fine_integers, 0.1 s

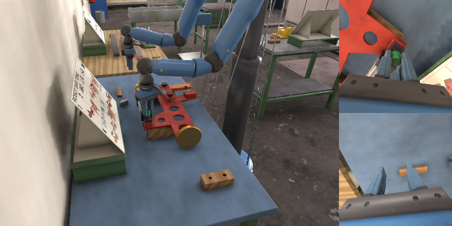R 475 -392 152, 0 0 -100, 14 99 0, 46. L 563 159 144, 0 0 -100, 96 27 0, 22. Base. Camera 890 1099 765, -36 -77 -54, -91 42 0
47523,-39199,15172,2218,31335,-25,4622,56312,15895,14408,18900,25051,10,2244,0,0,0

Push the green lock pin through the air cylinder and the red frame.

47507,-39202,15178,2217,31333,-23,4622,56173,15791,14074,18929,25087,-69,0,-5,-6,-3
